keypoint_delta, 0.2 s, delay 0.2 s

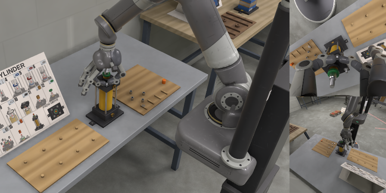R -73 901 1213, 1 100 0, -95 1 -33, 6, tips 0 -17 157, 30 100 174, 0 12 159, -30 100 174. Base. Camera 1101, 6 62 79, 100 -10 0

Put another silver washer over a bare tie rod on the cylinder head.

R500500499507500503494501498t500496500m500504500r500500500 B500500500
